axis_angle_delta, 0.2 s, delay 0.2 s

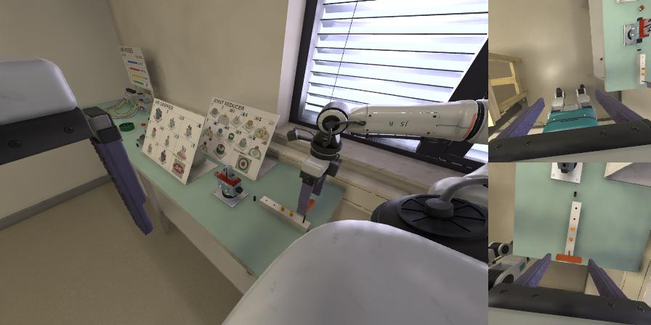R 225 -490 131, 0 0 -100, -2 -100 0, 92. L 304 -25 363, 0 0 -100, 0 -100 0, 128. Base. Head -50 35. Camera 127 -67 541, 53 -63 -57, -77 -64 0

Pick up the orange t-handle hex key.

right position: -0.1 0.0 -1.9
left position: 0.0 0.0 0.0
base: 0.0 0.0 0.0
